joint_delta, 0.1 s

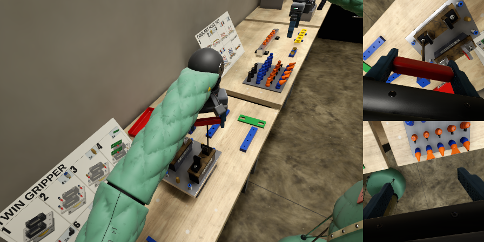R joints 28 98 0 107 -74 114 -161, 513 -671 318, 0 0 -100, 0 -100 0, 110. L joints 104 31 -77 115 -71 103 -146, 600 6 264, 0 0 -100, 80 60 0, 83. Torso joints 480. Base. Camera 376 408 738, 45 -56 -70, -83 -54 -11

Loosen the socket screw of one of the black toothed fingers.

R502500499500500501500500 L497501501502497499492477 B500500500
